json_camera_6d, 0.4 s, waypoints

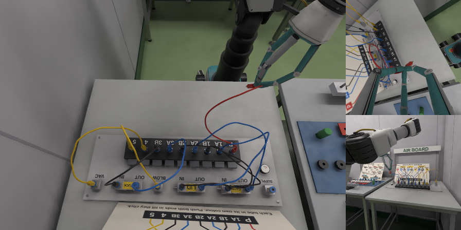R 231 -87 499, -30 56 77, 81 -28 52, 0, tips 0 -3 200, 3 4 200, -4 6 200. Base. Camera 654, -1 -43 -90
{"arm": {"position": [0.231, -0.087, 0.499], "rotation": [-0.510, -0.777, 0.368, 0.807, -0.284, 0.519], "gripper": 0.000, "thumb": [0.000, -0.003, 0.200], "index": [0.003, 0.004, 0.200], "middle": [-0.004, 0.006, 0.200]}, "base": [0.000, 0.000, 0.000]}

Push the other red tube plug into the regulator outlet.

{"arm": {"position": [0.324, 0.039, 0.437], "rotation": [-0.280, -0.655, 0.702, 0.902, 0.071, 0.426], "gripper": 0.006, "thumb": [0.000, 0.008, 0.196], "index": [-0.009, -0.005, 0.194], "middle": [0.009, -0.005, 0.194]}, "base": [0.000, 0.000, 0.000]}
